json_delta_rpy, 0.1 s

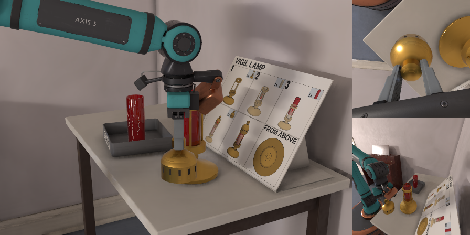R 488 -115 148, 0 0 -100, 52 85 0, 31. Camera 29 -873 482, 49 82 -30, 86 -52 -1

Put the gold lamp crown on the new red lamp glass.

{"arm": {"position": {"x": 1.9, "y": 1.9, "z": 16.7}, "rotation": {"roll": 0.0, "pitch": 0.0, "yaw": 4.2}, "grip": 0.00}}
